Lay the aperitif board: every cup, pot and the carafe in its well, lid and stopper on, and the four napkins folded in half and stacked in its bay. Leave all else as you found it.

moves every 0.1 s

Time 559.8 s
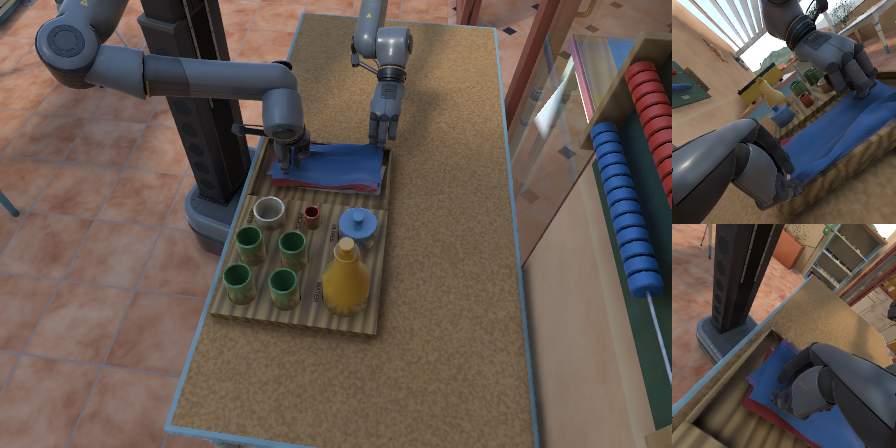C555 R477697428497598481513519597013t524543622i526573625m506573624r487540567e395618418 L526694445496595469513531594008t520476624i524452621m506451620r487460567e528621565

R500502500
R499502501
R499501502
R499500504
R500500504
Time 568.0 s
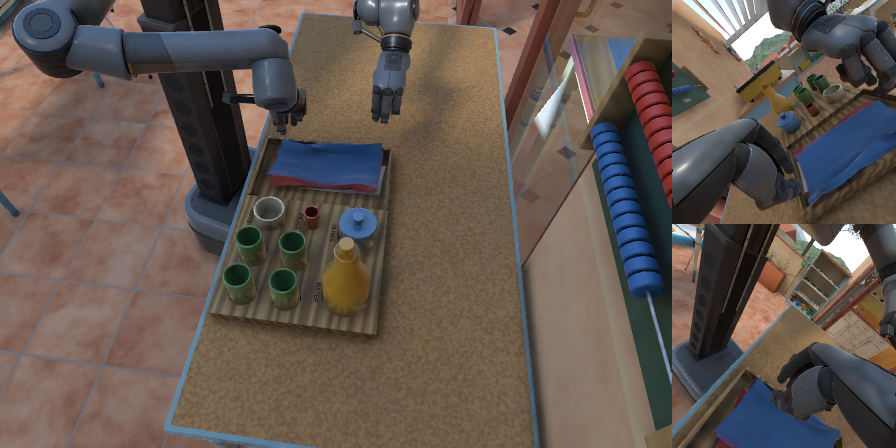C555 R475678441500600500514500599014t524543622i526573625m506573624r487540567e390611417 L526676448497598479513521597008t520475624i524451621m506450620r487460567e534607567

R499489500t495473501i501509500m500509500 L500489508t497509499i502479502m500478503
R499484499501501500500t498478500i501514500m500515500 L500485511501499500500t499515499i502479500m500480500
R498480500502501500500t499481500i502517500m500517500 L500481514t500517500i502479500m500481500
R498477500503501500500t500482500i502517500m500517500 L500479516502499500500t500518500i502480500m500481500
R499476500t500483499i501515500m500517500 L500478517t500517500i502482500m500482500
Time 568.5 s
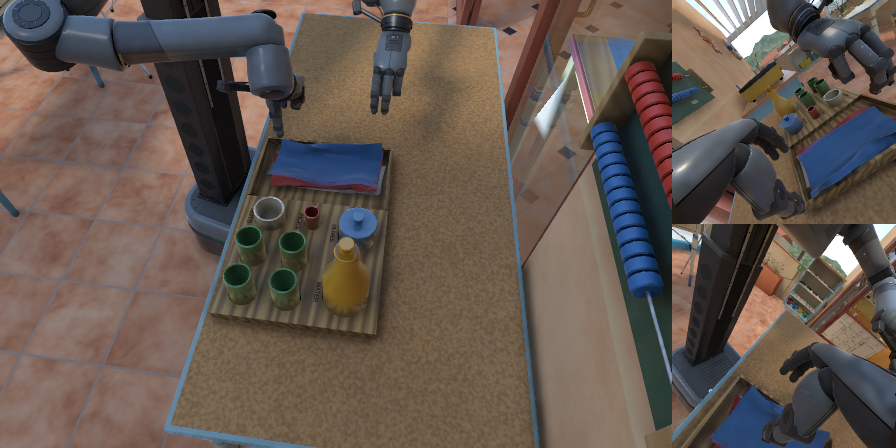C555 R475670441500600503515497599069t517504624i527590625m506590625r487540567e388608417 L526668453497598481512520597061t517492624i527414625m506414625r487460567e537601573

R499477499502501500500t500486498i501511499m500514500e497490499 L500478517502500500500t500517498i502484499m500483500
R499477499503501500500i501507498 L501478517502500500500t500512498i501489499m500487500
R498477500503500500500 L500478516502499500500m500493500
R499478500502500500500 L500479516502499500500
R499479500502501500500 L500479515502499500500e501481513
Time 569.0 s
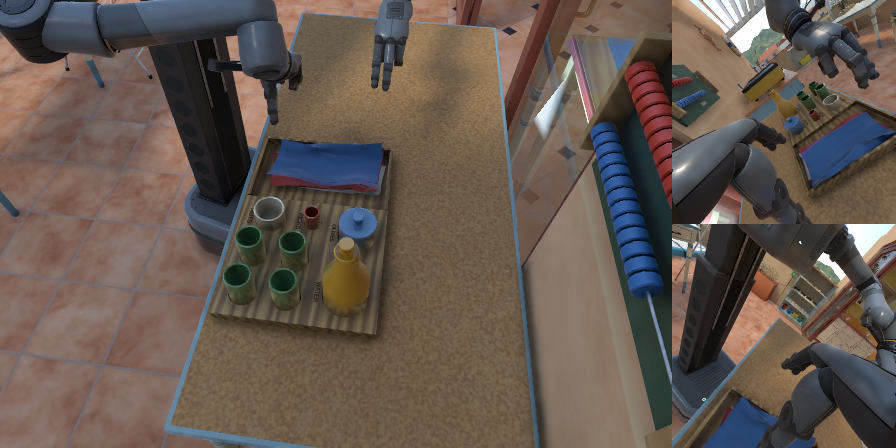C555 R474656440501600508516492598096t517488622i529602625m506606625r487540567e386604417 L527655464498599484511516598096t516512622i529396624m506393625r487460567e538593583

R499482500502501500500 L500483512e501481509
R499486499502500500500e499500500 L500487509501500500500i500498499e501486507
R499491499e499499500 L500492507e501493506
R500494499501501500500e500497500 L501494504501500500500e500495503
L500498502
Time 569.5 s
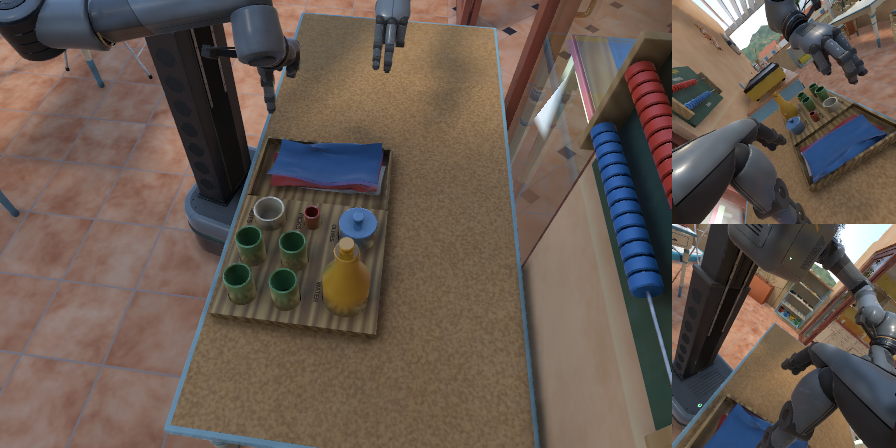C555 R474649440501599510517490598096t517488622i529602625m506607625r487540567e385603417 L527649468498599486510514598096t516512622i529398625m506393625r487460567e538586587

R500499500500500500500
hold
hold
hold
hold
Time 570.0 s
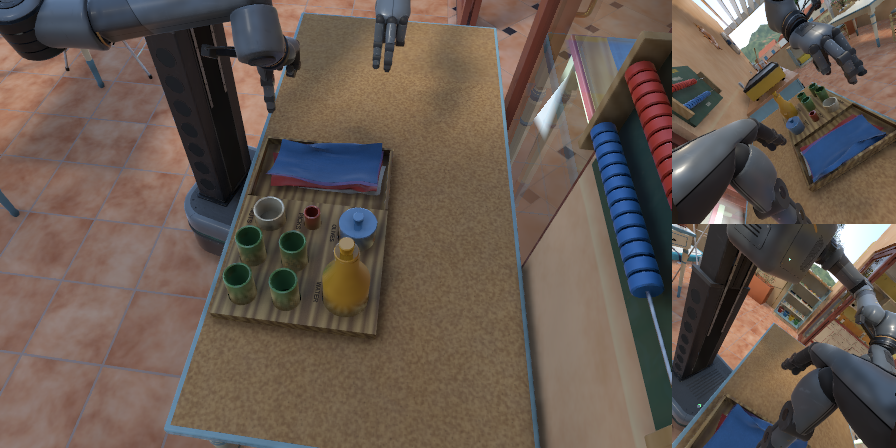C555 R474649440501599510517490598096t517488622i529602625m506607625r487540567e385603417 L527649469498599486510514599096t516512622i529398625m506393625r487460567e538586587

hold
hold
hold
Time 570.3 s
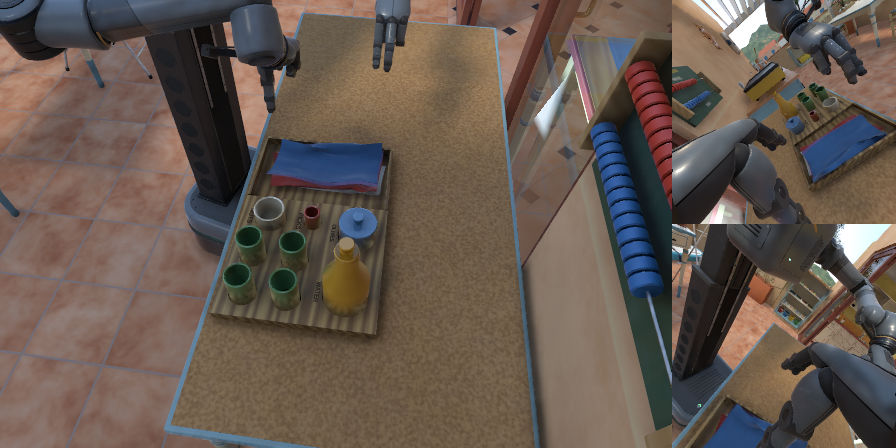C555 R474649440501599510517490598096t517488622i529602625m506607625r487540567e385603417 L527649469498599486510514599096t516512622i529398625m506393625r487460567e538586587

hold
hold
hold
hold
hold
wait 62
done
